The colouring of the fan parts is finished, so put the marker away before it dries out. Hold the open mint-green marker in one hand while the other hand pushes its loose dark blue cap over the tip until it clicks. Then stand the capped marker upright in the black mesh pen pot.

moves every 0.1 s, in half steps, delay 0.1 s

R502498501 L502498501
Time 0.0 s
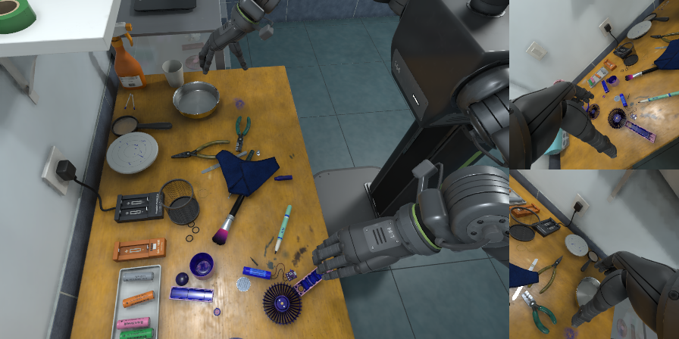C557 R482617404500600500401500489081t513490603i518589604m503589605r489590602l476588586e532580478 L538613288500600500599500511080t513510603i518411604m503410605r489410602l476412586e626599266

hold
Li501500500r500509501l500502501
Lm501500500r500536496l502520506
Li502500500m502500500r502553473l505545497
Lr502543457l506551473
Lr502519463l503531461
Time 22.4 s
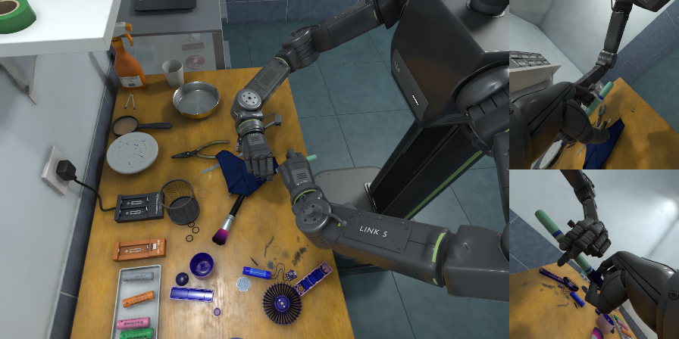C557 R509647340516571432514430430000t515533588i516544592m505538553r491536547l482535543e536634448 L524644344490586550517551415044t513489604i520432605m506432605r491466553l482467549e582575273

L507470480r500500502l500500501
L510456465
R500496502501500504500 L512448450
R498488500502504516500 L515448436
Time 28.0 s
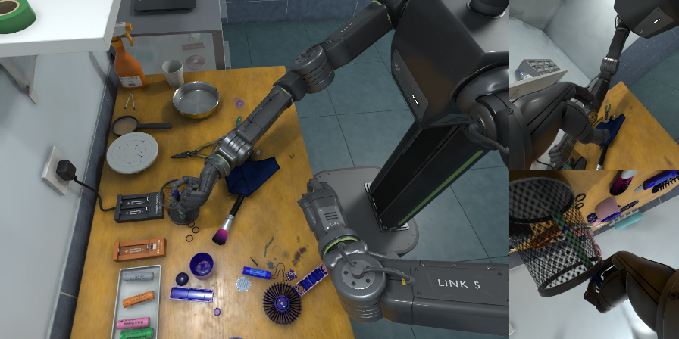C557 R454642327409472470524525406000t518534588i517544593m505537553r491536547l482535543e539625413 L531626315490586550517551415044t513489604i520432605m506432605r491466555l482467550e604571268

R507496504
hold
R505496505500500502500
R503496503
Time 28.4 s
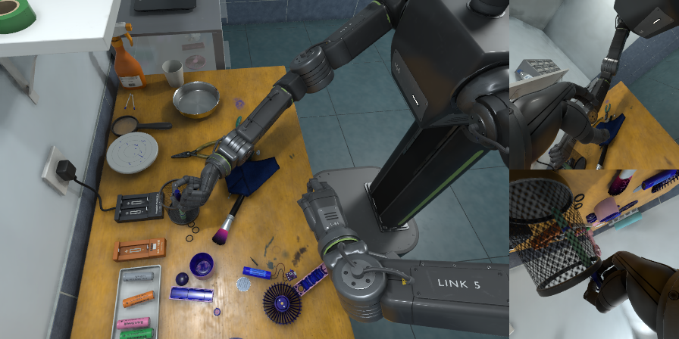C557 R454642327409472470524525406000t518534588i517544593m505537553r491536547l482535543e539626414 L531626315490586550517551415044t513489604i520432605m506432605r491466555l482467550e604571268

hold
hold
R503500503
R503502503
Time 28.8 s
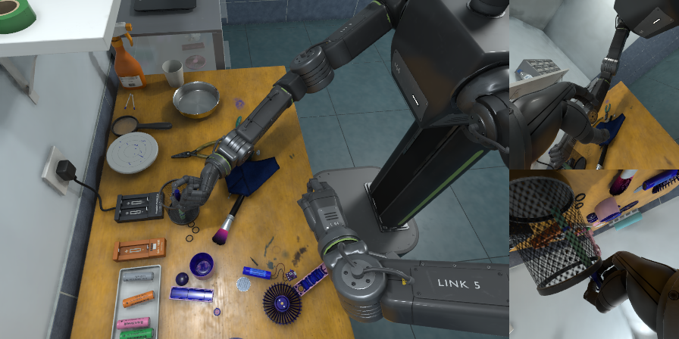C557 R454642327409471469524525406000t518534588i517544593m505537553r491536547l482535543e539626414 L531626315490586550517551415044t513489604i520432605m506432605r491466555l482467550e604571268

R503506503
R503506503
R504504501
R503496503
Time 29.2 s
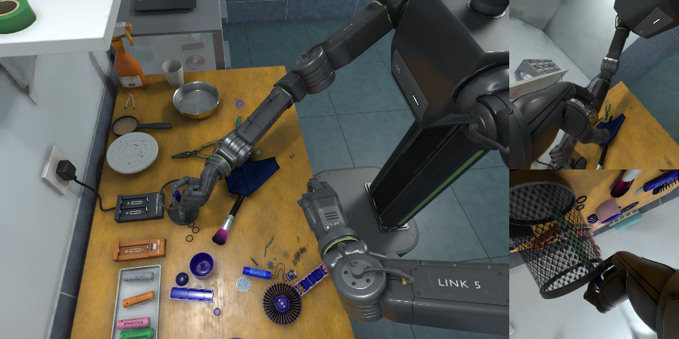C557 R454643327409471469524525406000t518534588i517544593m505537553r491536547l482535543e540625412 L531626315490586550517551415044t513489604i520432605m506432605r491466555l482467550e604571268

hold
hold
hold
hold
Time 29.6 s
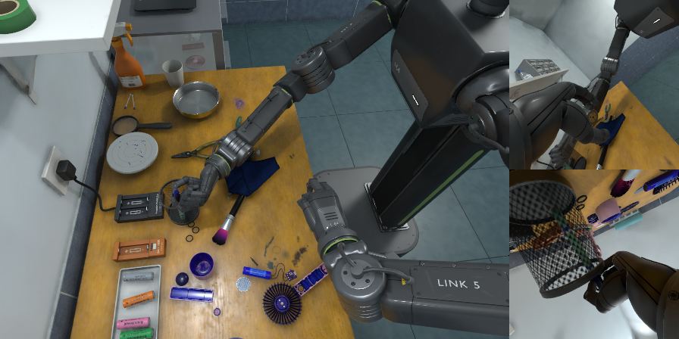C557 R454642327409471469524525406000t518534588i517544593m505537553r491536547l482535543e540625413 L531626315490586550517551415044t513489604i520432605m506432605r491466555l482467550e604571268

R505498503
hold
R506496507
R505496511
R506494515500500498500
R506496517t500507497
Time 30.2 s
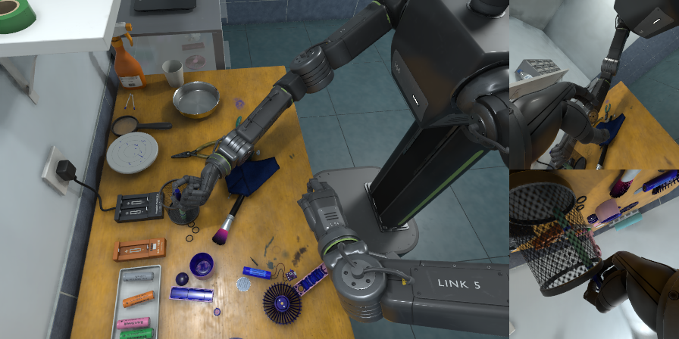C557 R454642328409471469524525406000t518534588i517544593m505537553r491536547l482535543e539626414 L531626315490586550517551415044t513489604i520432605m506432605r491466555l482467550e604571268

R506496517500500500500
R506498517e493506522
R506496515e493502520
R506500515e494502518
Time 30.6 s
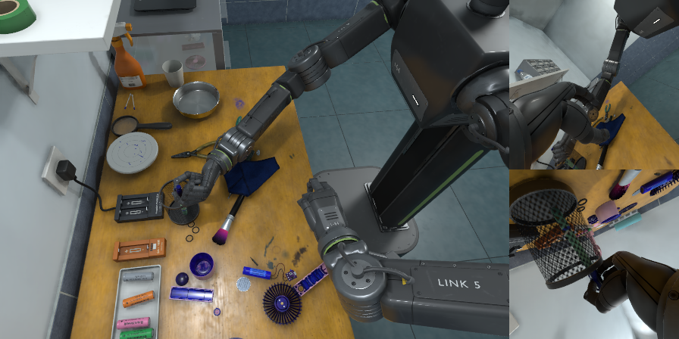C557 R455642330409472469524525406000t518534588i517544593m505537553r491536547l482535543e539629419 L531626315490586550517551415044t513489604i520432605m506432605r491466555l482467550e604571268

R505500513
R504502509
R505502505
R505502503
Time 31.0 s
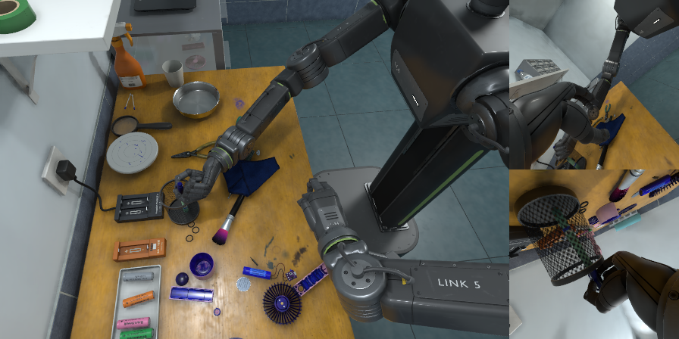C557 R455643332409472469524525406000t518534588i517544593m505537553r491536547l482535543e538629422 L531626315490586550517551415044t513489604i520432605m506432605r491466555l482467550e604571268

R504504501
hold
R503498503
R501496504
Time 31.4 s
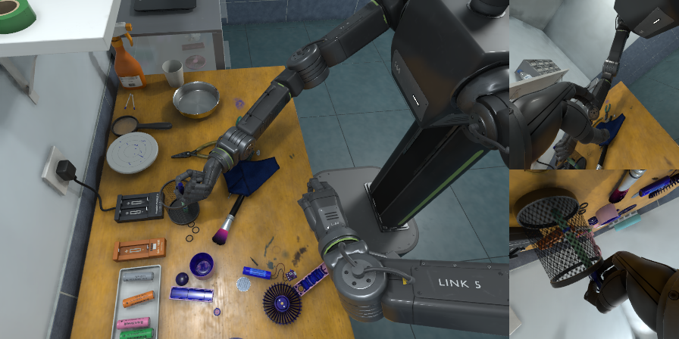C557 R455643332409472469524525406000t517534588i517544593m505537553r491536547l482535543e538629422 L531626315490586550517551415044t513489604i520432605m506432605r491466555l482467550e604571268

hold
hold
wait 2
Rt501505498i501493496
Rt500501499i500498499
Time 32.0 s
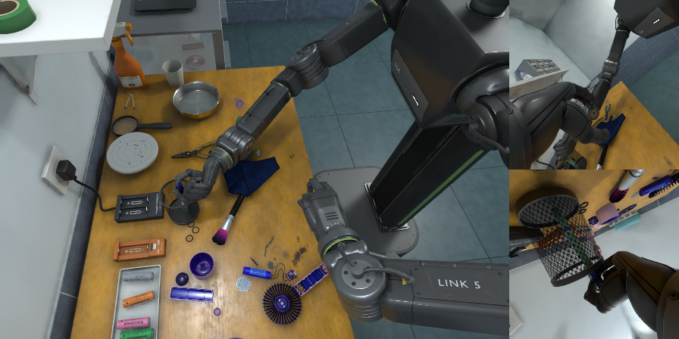C557 R455643332409472469524525406000t517534588i517544593m505537553r491536547l482535543e538629422 L531626315490586550517551415044t513489604i520432605m506432605r491466555l482467550e604571268

Rt500499500i499500500
Rt499499500i498501500
Rt500498500i500502499
Rt500497500i500503499
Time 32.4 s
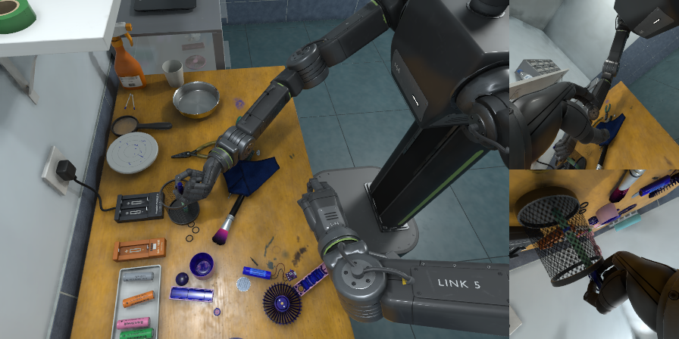C557 R455643332409472469524525406000t517532588i517546594m505537553r491536547l482535543e538630422 L531626315490586550517551415044t513489604i520432605m506432605r491466555l482467550e604571268

Rt499492502i499509499m500500502r500500501l500500501
Rt498487502i499516498m500498504r501497503l500500503
Rt497483502i497521496m500499507r500499504l500499503
Rt496485502i496517497m500500507r500498504l501498505
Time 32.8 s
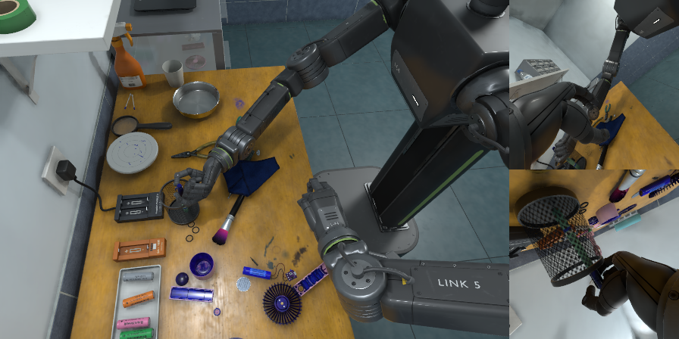C557 R455643332409472469524525406009t516524590i516555593m505537555r491535548l481535544e538630422 L531626315490586550517551415044t513489604i520432605m506432605r491466555l482467550e604571268

Rt498492501i498507500m500501505r500500505l501498503
Rt499497500i499499501l501499502
R509496504l500500501
R525490508r500500502l500500501
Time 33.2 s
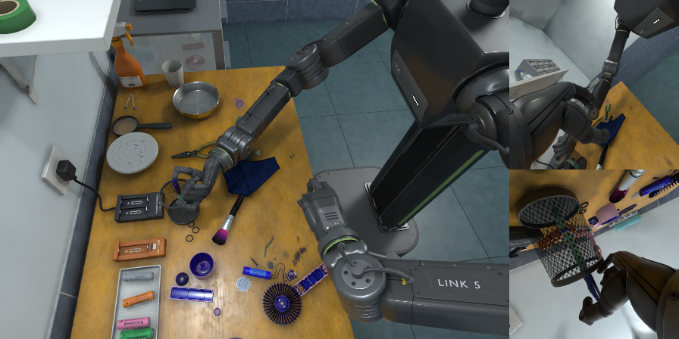C557 R455643332409472469524525406030t513511591i513570591m505537562r492534554l482533549e538630422 L531626315490586550517551415044t513489604i520432605m506432605r491466555l482467550e604571268

R547478513l500500501
R567460520500498500500
R579448527
R584440532e583586510
